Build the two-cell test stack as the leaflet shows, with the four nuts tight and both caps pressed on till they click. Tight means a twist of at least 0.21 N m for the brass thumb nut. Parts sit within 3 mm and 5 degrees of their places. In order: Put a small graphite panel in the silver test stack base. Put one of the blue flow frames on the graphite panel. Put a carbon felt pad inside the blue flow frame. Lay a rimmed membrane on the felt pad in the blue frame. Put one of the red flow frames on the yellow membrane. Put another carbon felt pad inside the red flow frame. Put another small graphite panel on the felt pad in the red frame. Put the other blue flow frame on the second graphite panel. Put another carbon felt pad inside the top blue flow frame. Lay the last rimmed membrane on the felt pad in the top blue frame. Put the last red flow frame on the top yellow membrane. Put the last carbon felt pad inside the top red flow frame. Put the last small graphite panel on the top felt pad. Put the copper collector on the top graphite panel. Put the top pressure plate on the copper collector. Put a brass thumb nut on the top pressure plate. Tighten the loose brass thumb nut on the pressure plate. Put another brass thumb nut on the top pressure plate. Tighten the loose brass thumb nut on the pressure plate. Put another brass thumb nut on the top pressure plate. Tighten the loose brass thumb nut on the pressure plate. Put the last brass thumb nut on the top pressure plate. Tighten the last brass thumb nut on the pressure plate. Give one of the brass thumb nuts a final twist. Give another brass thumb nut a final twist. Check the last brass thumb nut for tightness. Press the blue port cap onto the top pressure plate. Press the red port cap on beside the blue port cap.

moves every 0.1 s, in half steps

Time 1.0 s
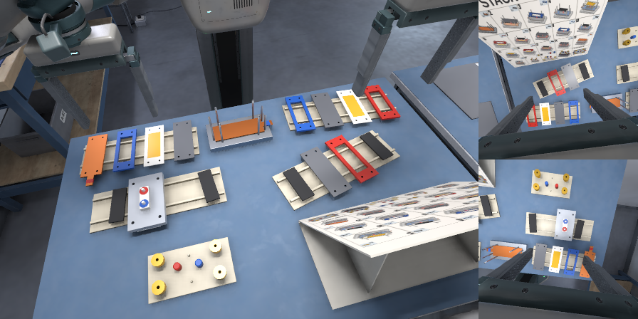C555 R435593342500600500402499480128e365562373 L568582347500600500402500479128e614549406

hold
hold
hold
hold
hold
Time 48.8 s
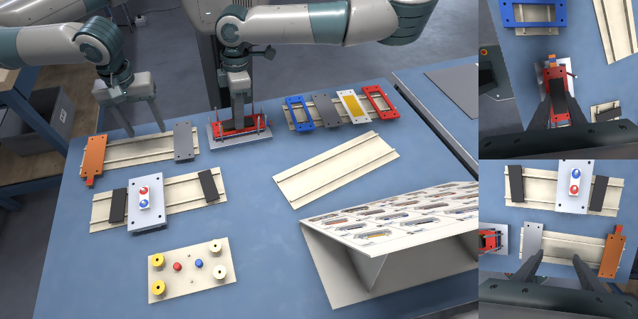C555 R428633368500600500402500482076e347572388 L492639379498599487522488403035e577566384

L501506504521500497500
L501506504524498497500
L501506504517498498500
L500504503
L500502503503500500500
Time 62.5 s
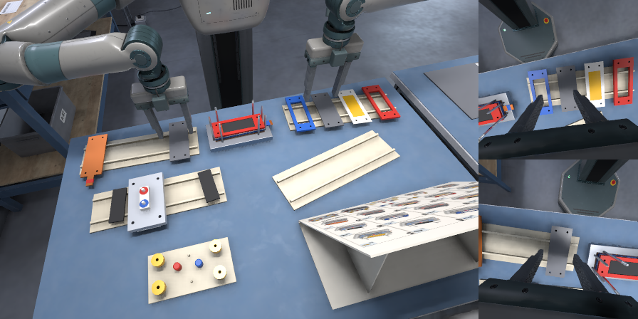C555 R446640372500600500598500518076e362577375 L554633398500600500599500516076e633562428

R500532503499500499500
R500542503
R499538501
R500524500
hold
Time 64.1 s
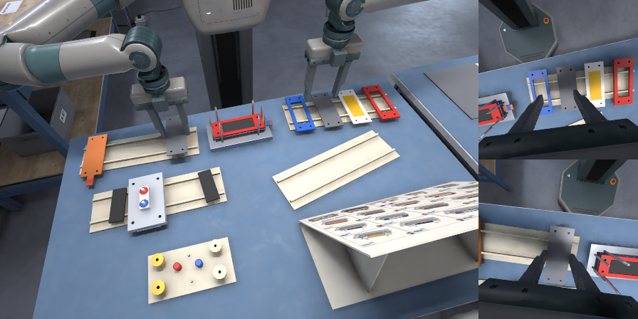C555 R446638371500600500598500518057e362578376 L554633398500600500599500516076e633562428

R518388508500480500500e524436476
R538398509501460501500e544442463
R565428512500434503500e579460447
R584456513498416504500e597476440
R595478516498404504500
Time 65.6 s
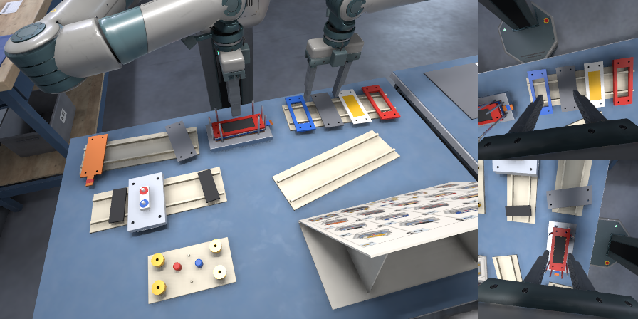C555 R491623378501600493480507598047e410564355 L554633398500600500599500516076e633561428

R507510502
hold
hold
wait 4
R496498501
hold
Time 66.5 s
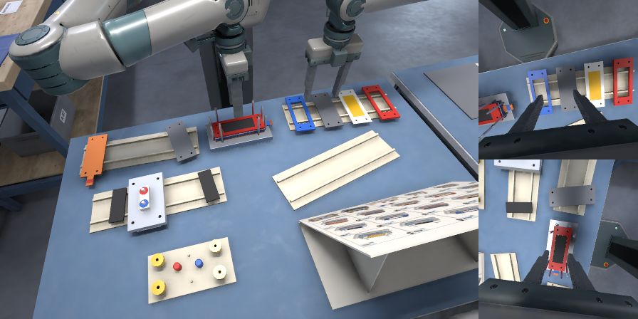C555 R492624378501600493478507597047e411565354 L554633398500600500599500516076e633561428

hold
hold
hold
R475488499500520497525
R449478495500542497500
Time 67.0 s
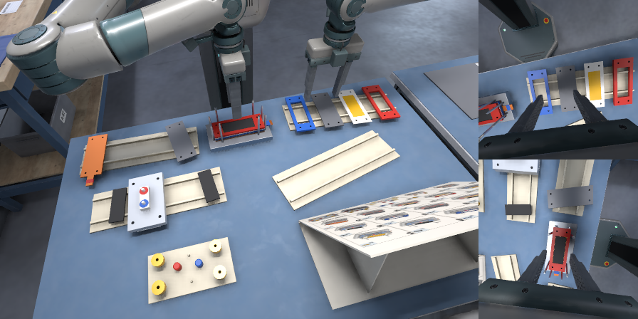C555 R490623378501600493484507598072e410564355 L554633398500600500599500516076e633561428

R414478489500572500500
R392488485500592500500
R376498482500604500500e379494534 Le500502500
R371506482500608500500e370496544
R371518482503610500500
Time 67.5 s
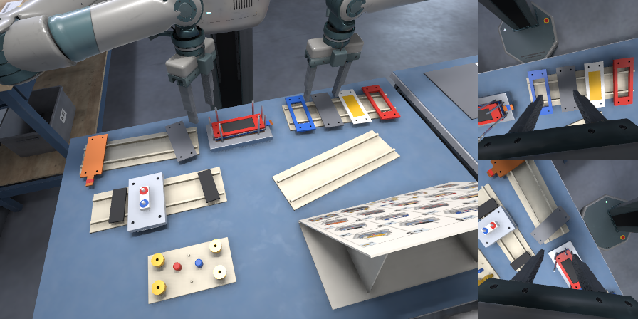C555 R466622374497600494551507586072e388563360 L554633398500600500599500516076e633562428

R376530482506606497500
R396554483506588495500
R421574485504566496500
R452582492504542496500
R476574500503522494500
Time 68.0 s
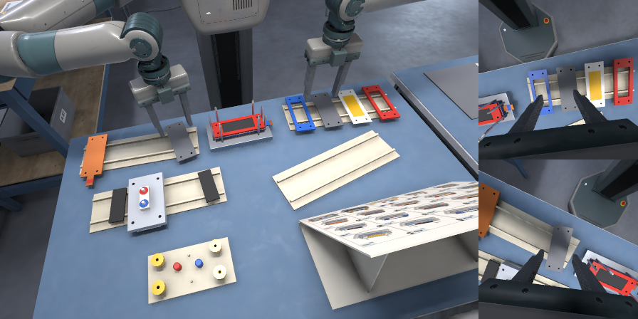C555 R447636371499600500589501547072e365571373 L554633398500600500599500516076e633562428

R491550502
R496524504
hold
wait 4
R501498501
R503498500
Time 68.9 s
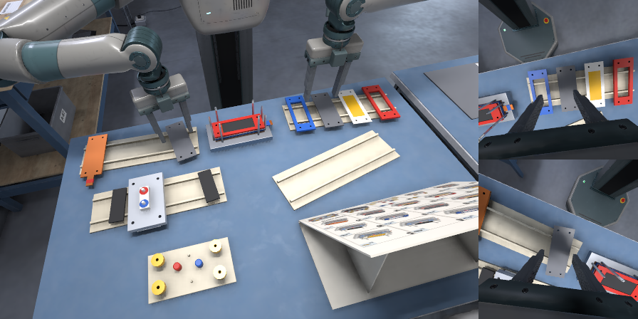C555 R447640371500600500589500545072e362575375 L554633398500600500599500516076e633562428

hold
hold
hold
R503514506500506500504
R504530507500510500500
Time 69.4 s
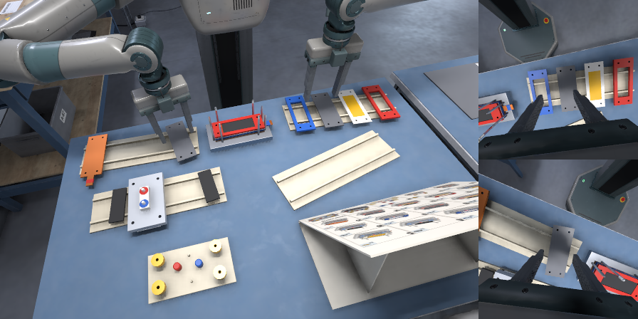C555 R447641371500600500590500543076e362575375 L554633398500600500599500516076e633562428

R504540507
R501538504e506518500
R500526503500502500500
hold
hold
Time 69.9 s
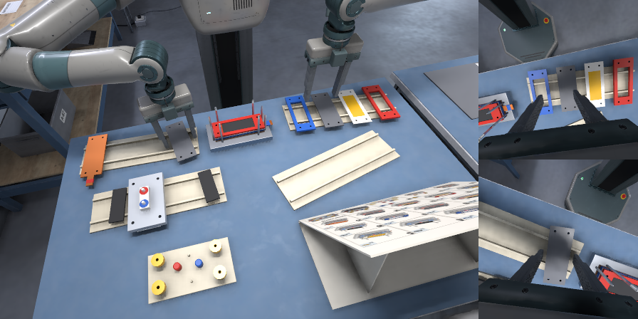C555 R448648371500600500591500541076e363578375 L554633398500600500599500516076e633562428

hold
R501500501
R501500501500500500471
hold
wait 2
R499494501
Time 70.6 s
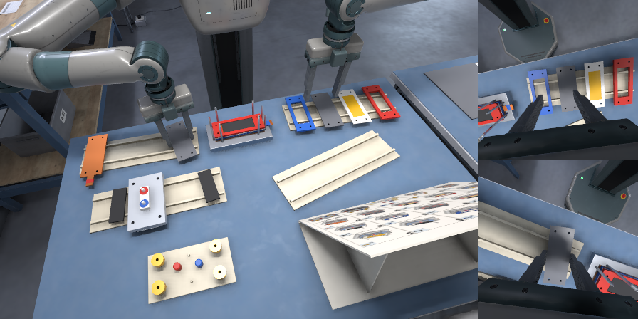C555 R448648371500600500591500541057e363579375 L554633398500600500599500516076e633562428

R497472503
R497444506
R498418504
R500404503
R500406500
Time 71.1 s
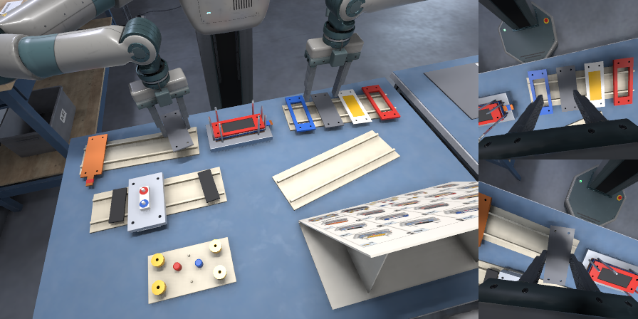C555 R447634372501600500591499540057e362573375 L554633398500600500599500516076e633562428

R500416500e505450493
R499446501
R500472503
R500492503
hold
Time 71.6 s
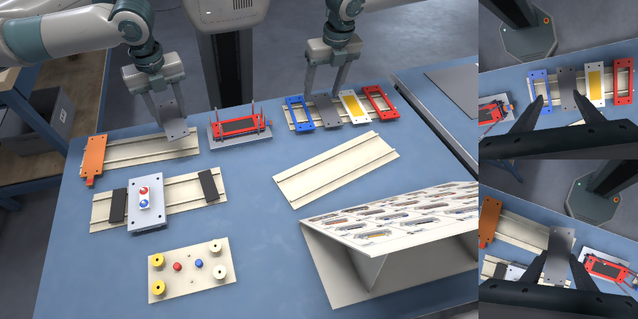C555 R447626372500600501591500541057e363566374 L554633398500600500599500516076e633562428

hold
R515486505499486501500
R535478509499468501500
R562476514499446501500
R583482517500428500500
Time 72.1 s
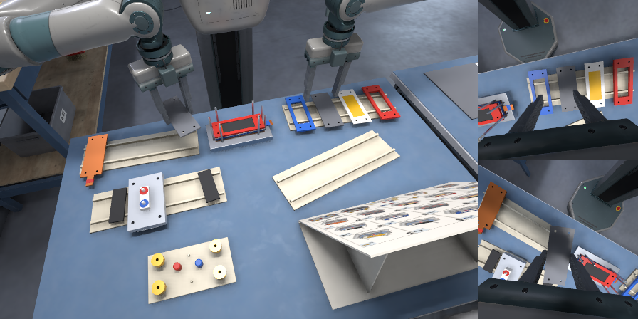C555 R454623373500600500581500559057e369565370 L554633398500600500599500516076e633562428

R594486518500416500500
R598488514500410500500e603494447
R601490516497410500500
R605492518493410501500
R601494519490412501500
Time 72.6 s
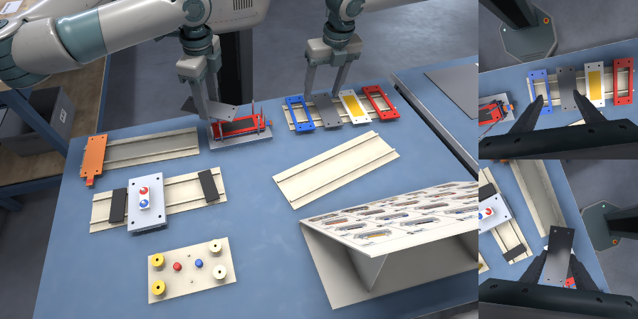C555 R476621376499600497527503596057e392563359 L554633398500600500599500516076e633562428

R594498518490418501500
R576504515492432500500
R559510511496446498500
R541516506499462499500
R528520504499474499500
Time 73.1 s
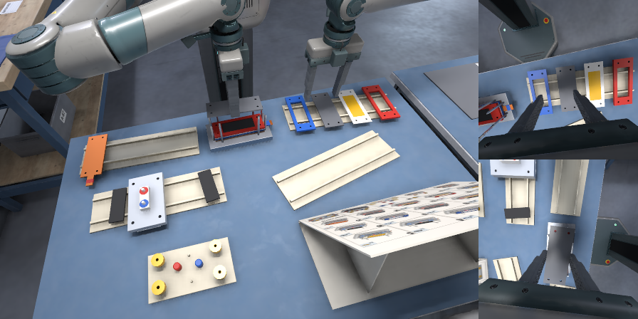C555 R490623378501600493483507598057e410564355 L554633398500600500599500516076e633562428

R517516504499484499500
hold
hold
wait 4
R496500501
hold
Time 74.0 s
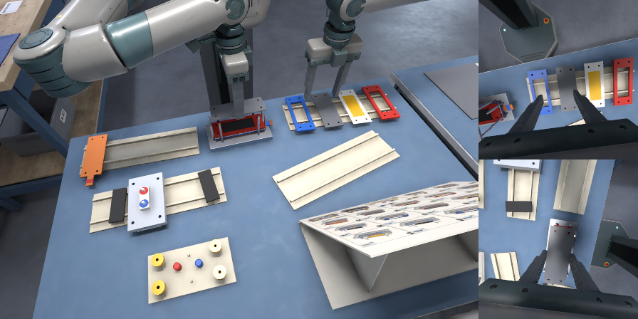C555 R492625379502600493478507597057e412566354 L554633398500600500599500516076e633562428

hold
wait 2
R497500500
R496504498
R496506501
R497508503
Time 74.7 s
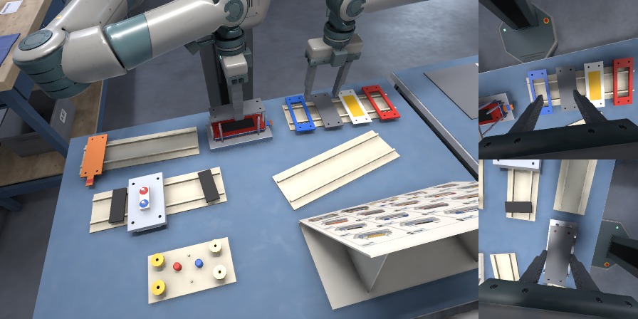C555 R492626378502600493478507597057e411567355 L554633398500600500599500516076e633562428

R497508503
R498506504
R498508504
R498510504
R497516503
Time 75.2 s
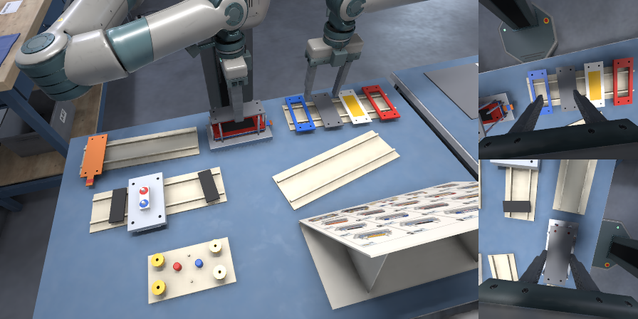C555 R492628379502600493478508597057e411568355 L554633398500600500599500516076e633562428

R497520503503500500500
R497530503506500500500
R497538503510500502500e491524502
R497546503510500502500
R499548501510500502500
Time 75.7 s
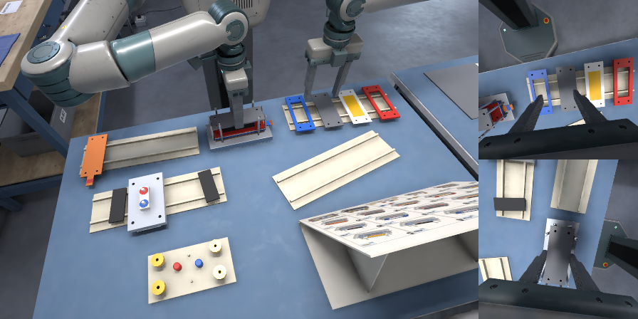C555 R491635379501600497478503598057e410573355 L554633398500600500599500516076e633562428

R499538501507500502500
R499524501
R497512500
hold
hold
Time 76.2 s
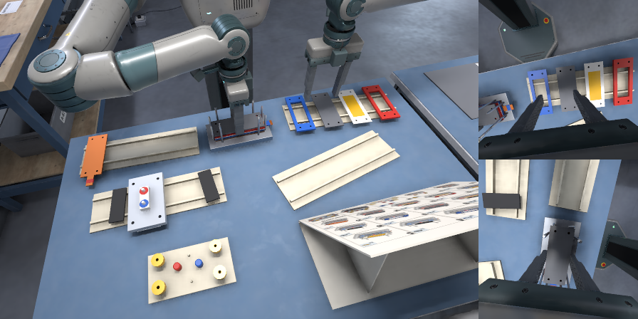C555 R491640379500600500478500598057e410577355 L554633398500600499599500516076e633562428

hold
R499502501500500500514
R499502501500500500511
R499496501 L494500500
R499470501 L479502498
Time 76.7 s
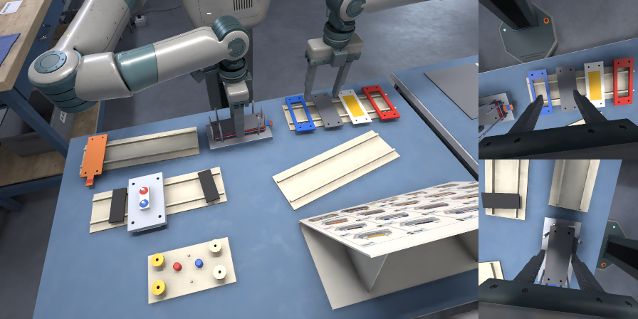C555 R491641378500600500478500598068e410577355 L554633398500600500599500516076e633562428

R497440503 L459508491
R497406500500504500500 L436516485
R493388490500512500486e503456497 L422524482e442514423
R481396458500538500500e476432500 L433528485
R466424426500566500500e453442508 L452530489
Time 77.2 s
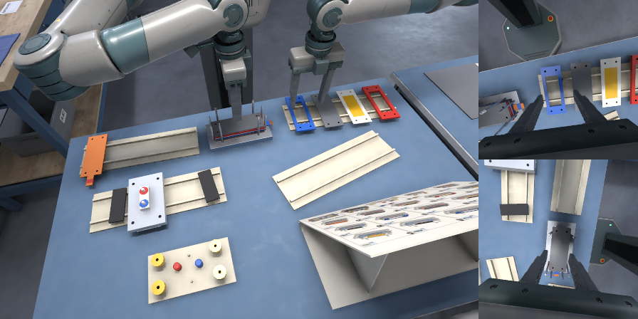C555 R490623376500600500486500599054e409567355 L542637395500600500599500516076e624564415

R454462399500590500500e436458512 L473520497
R450492388500604500500
R447508381500610500500 L496502501
R442516380500610500500
R441530381500608500500
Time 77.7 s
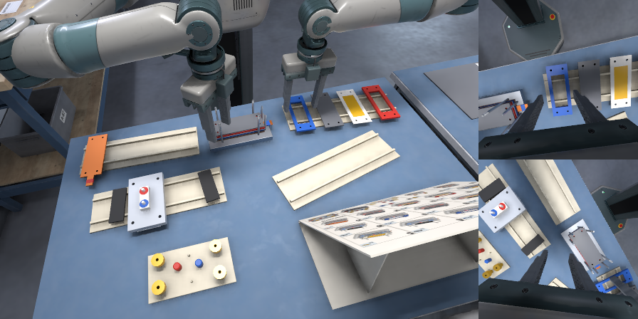C555 R480619352500600501557499582054e396562358 L539640394500600500599500516076e621566412

R443546387497604500500
R454570407497586500500
R468586432497566500500
R479588459499540501500
R488576478499522501500
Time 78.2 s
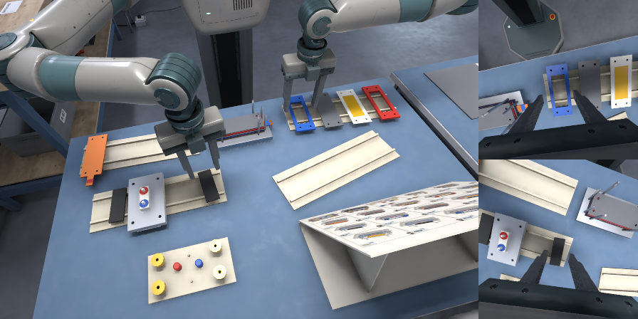C555 R471634333500600501593499536054e390571360 L539640394500600500599500516076e621566412

R493548490
R499524499497502500500
hold
R500500503
hold
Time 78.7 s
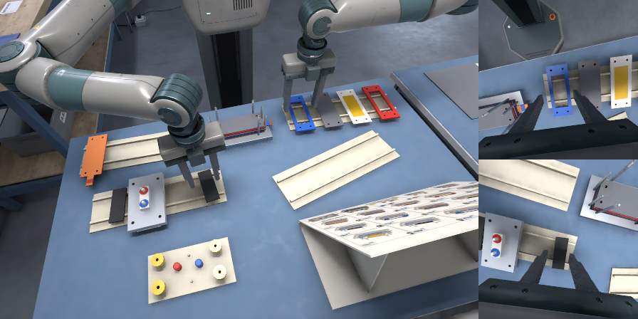C555 R470640332500600500595500532054e390574360 L539640394500600500599500516076e621566412

hold
hold
hold
R503498503
hold
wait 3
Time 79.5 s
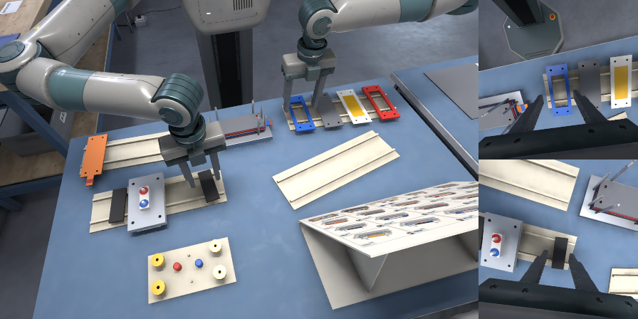C555 R471640332500600500595500532054e390574360 L539640394500600500599500516076e621566412

L502512509500502500500
L506528513
L506540513
L502540509500502500500
L500528506
